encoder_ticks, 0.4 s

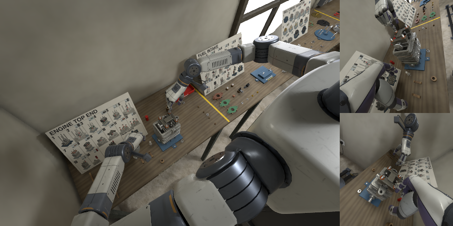R joints 66 25 -90 89 89 -47 -36, 486 32 228, 0 0 -100, -4 100 0, 24, tips 15 19 124, 15 73 125, 7 44 74, -10 40 66, -21 39 60. L joints 19 72 -55 109 72 -29 -19, 418 296 169, 0 0 -100, -67 74 0, 81, tips 15 2 124, 24 -95 125, 6 -95 125, -10 -40 66, -21 -39 59. Torso joints 939. Base. Camera 88 344 950, 44 -31 -84, -58 -82 0
2796,2331,1022,3058,3060,1511,1638,24,15,19,124,15,73,125,7,44,74,-10,40,66,-21,39,60,2269,2868,1417,3289,2872,1717,1827,81,15,2,124,24,-95,125,6,-95,125,-10,-40,66,-21,-39,59,939,0,0,2048

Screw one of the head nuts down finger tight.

2793,2333,1014,3086,3033,1519,1673,25,15,18,124,14,75,126,7,44,74,-10,40,66,-21,39,59,2270,2868,1417,3288,2874,1718,1824,82,15,2,125,24,-95,125,6,-95,125,-10,-40,65,-21,-39,60,939,0,0,2048
